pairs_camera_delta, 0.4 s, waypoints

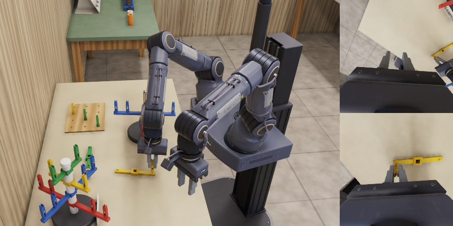R -69 204 1448, -3 82 58, -100 -7 4, 12. L 49 215 1072, -3 81 59, -65 -46 60, 34. Base. Camera 1071, 3 -81 -59

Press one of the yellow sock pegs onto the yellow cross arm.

R: position x=-1 y=+11 z=+7 rotation rx=+0.7 ry=+0.1 rz=-0.1 grip=-11 | L: rotation rx=-0.1 ry=+0.4 rz=+0.3 | base forward=+0 left=+0 turn_left=+0.0
